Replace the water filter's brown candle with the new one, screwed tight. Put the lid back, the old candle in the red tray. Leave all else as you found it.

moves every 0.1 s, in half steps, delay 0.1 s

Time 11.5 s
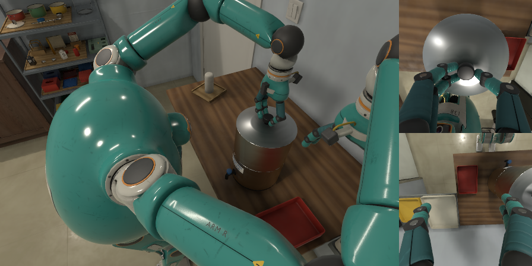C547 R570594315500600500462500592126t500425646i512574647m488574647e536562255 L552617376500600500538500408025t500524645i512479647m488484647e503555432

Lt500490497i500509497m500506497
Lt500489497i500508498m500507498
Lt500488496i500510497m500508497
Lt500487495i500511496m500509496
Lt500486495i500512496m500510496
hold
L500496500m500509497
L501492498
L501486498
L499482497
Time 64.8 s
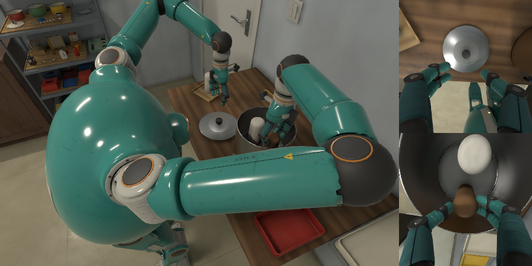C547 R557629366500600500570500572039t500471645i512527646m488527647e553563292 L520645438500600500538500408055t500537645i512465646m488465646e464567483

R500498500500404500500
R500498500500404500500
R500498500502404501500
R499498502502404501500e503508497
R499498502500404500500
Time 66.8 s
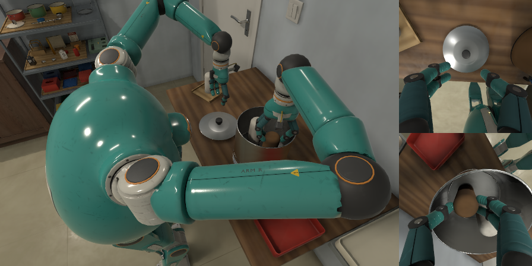C547 R557629366501600500401501510039t500471645i512527646m488527647e556571292 L520645438500600500538500408055t500537645i512465646m488465646e463567482

R498498499499412502500
R498498499500422500500e503506499
R498498499500436500500
R498498499499452502500
R498498499499468502500
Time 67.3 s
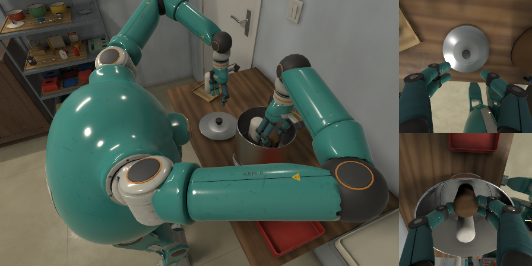C547 R557629366500600500415500447039t500471645i512527646m488527647e557574292 L520646438500600500538500408055t500537645i512465646m488465646e464567483

R498498499500484500500
R498498499500494500500
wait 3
R498500499t500526491i500480494m500479494
Rt500509498i500493499m500493499
Rt500499500i500501500m500501500
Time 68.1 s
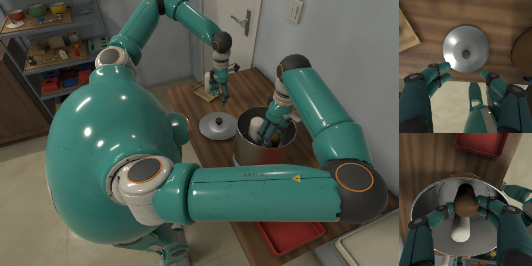C547 R557629366500600500420500440040t500470645i512527647m488528647e557575292 L520645438500600500538500408055t500537645i512465646m488465646e464567483

Rt500498500i500502500m500502500
Rt500498500i500502500m500502500
hold
R500500500500502500500t500499500i500503500m500503500
R500496500500514500500t500499500
R501494498500528500500i500502500
R501494498500542500500
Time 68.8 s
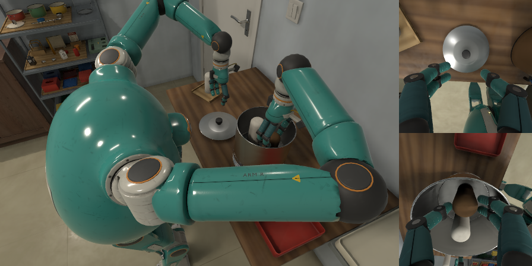C547 R557629366500600500415500447048t500466645i512531647m488531647e557574292 L520646438500600500538500408055t500537645i512465646m488465646e464567483

R500494500500558500500i500502500m500501500e496486501
R500496500500574500500m500501500
R500498500500586500500
R500500500500592500500e496486499
R500496500500594500500
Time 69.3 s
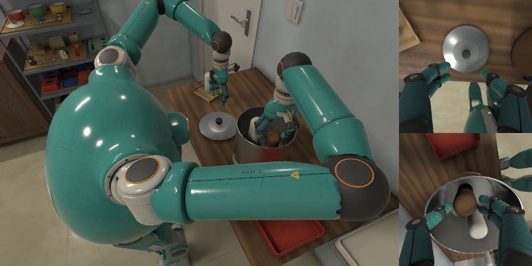C547 R557628366500600500400500501049t500466645i512533647m488532647e556572291 L520646438500600500538500408055t500537645i512465646m488465646e464567482

R498496499500594500500
R500498500500594500500e496484501
R502500501500592500500
R502498501500592500500
R500498500500594500500
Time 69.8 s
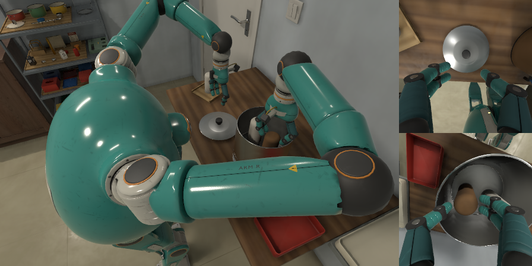C547 R557627366500600500445500583049t500466645i512533647m488532647e555567292 L520646438500600500538500408055t500537645i512465646m488465646e464567483

R500500500500594500500e494482500
R500502500500594500500
R500500500500594500500
R498502499500592500500
R500502500500592500500e494484500
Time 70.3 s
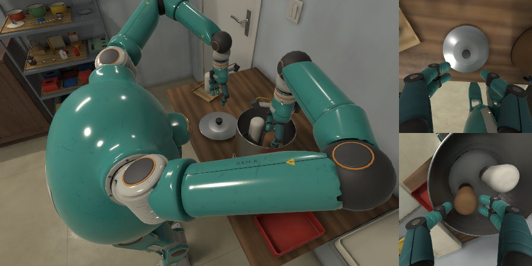C547 R557627366500600500522500598049t500466645i512533647m488532647e554564292 L520645438500600500538500408055t500537645i512465646m488465646e464567483

R500504500501594498500
R500504500501592498500
R500506500500580500500
R500504500502566501500e495488502
R499504502502550501500
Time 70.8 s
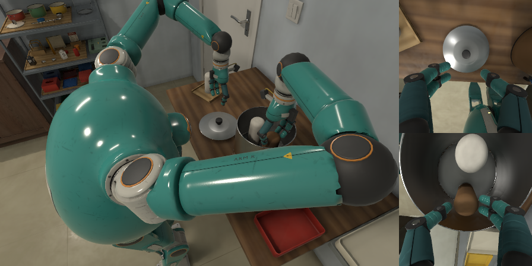C547 R557628366500600500590500543049t500466645i512533647m488532647e552560292 L520646438500600500538500408055t500537645i512465646m488465646e464567483

R498504499500534500500
R498504499500518500500
R500500500500506500500
hold
hold
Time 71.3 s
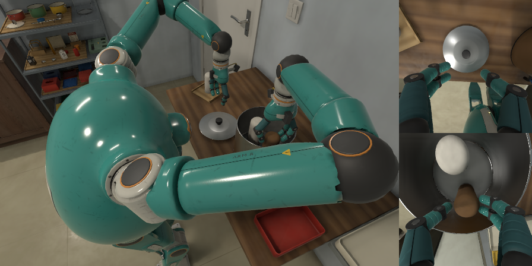C547 R557629366500600500598500521049t500466645i512533647m488532647e552560292 L520645438500600500538500408055t500537645i512465646m488465646e464567483

Rt500504501i500496500m500495500
Ri500495500
Rt500505500i500495500m500495500
Rt500506500i500499500m500499500
Rt500513497i500491498m500490498
Rt500525491i500481495m500480494
Rt500534485i500472491m500472490
hold
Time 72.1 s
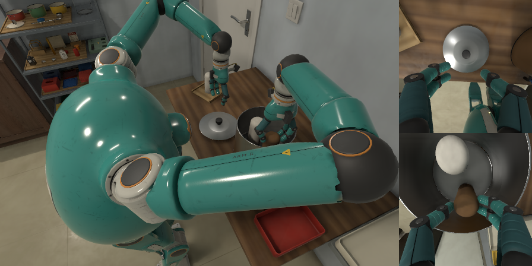C547 R557629366500600500598500522039t500472645i512529646m488528647e552560292 L520645438500600500538500408055t500537645i512465646m488465646e464567483

Rt500533485i500472491m500471490
Ri500472490
hold
R500500500500498500500
R500500500500486500500
R500500500500472500500
R502500501500456500500
R501500503500440500500
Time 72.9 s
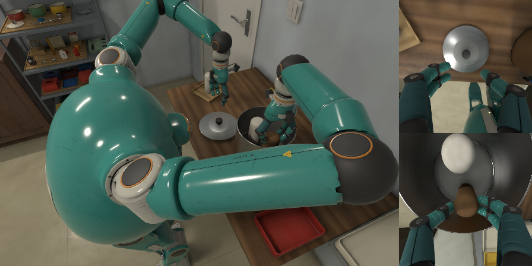C547 R557629366500600500593500536039t500472645i512529646m488528647e552560292 L520645438500600500538500408055t500537645i512465646m488465646e464567483

R499500502500424500500e504508501
R499498502500410500500
R499498502500404500500
R499498502500404500500e504512495
R499498502500404500500
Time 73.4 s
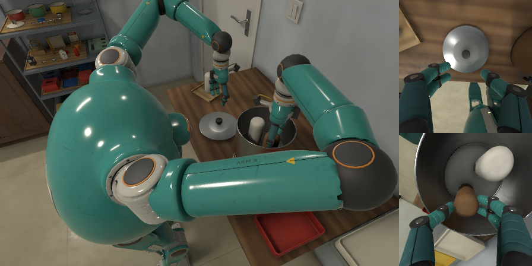C547 R557629366500600500540500592039t500472645i512529646m488528647e554564292 L520645438500600500538500408055t500537645i512465646m488465646e464567483

R497498501500402500500
R497496501500402500500e504510499
R499496502500406500500
R499498502500418500500
R499498502502432501500
